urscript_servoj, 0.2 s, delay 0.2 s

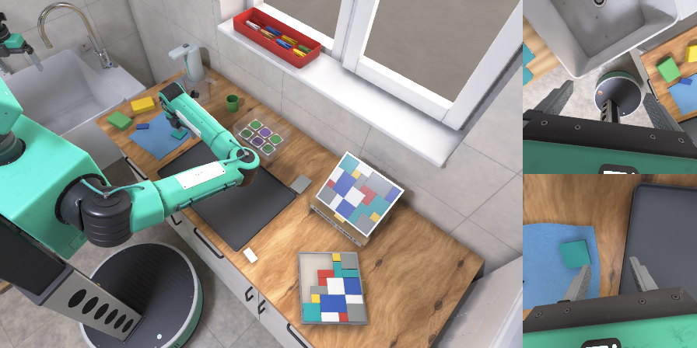R joints 68 21 -78 100 -114 96 74, 552 -19 69, 7 0 -100, 3 -100 1, 61. L joints 104 98 -79 124 -77 112 -116, 348 508 303, 0 0 -100, 59 -80 0, 110. Torso joints 696. Base. Camera -38 -731 1065, 48 29 -83, 52 -85 0
servoj([1.1944, 0.3606, -1.3652, 1.7446, -1.9833, 1.6766, 1.2908]) # right
rq_move(115) # right
servoj([1.8179, 1.7115, -1.3776, 2.1583, -1.3465, 1.9520, -2.0188]) # left
rq_move(0) # left
set_torso([0.696])
set_base([0.000, 0.000, 0.0000])

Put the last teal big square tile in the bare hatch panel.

servoj([1.1809, 0.2034, -1.4014, 1.5701, -2.0343, 1.6293, 1.2943]) # right
servoj([1.8189, 1.7103, -1.3764, 2.1608, -1.3442, 1.9530, -2.0146]) # left
set_base([0.000, 0.000, -0.0001])
